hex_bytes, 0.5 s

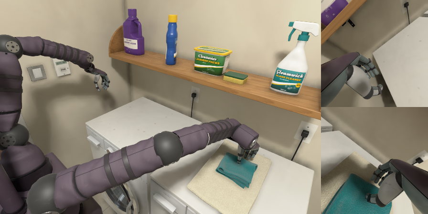R 410 666 671, 5 100 5, 66 -7 75, 38, tips 15 15 140, 21 69 141, 4 68 141, -13 65 136, -27 71 121. L -382 501 1127, 0 100 0, -66 0 -75, 30, tips 15 -19 140, 21 -64 140, 4 -64 140, -12 -65 136, -27 -68 121. Camera 721, 1 49 87, 100 -1 0

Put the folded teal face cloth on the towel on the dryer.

80C86A7E48008008009DB8008008008008008008008008007F384080D800800800800800800800800800BD7800800800800800800800800800800800800800800800
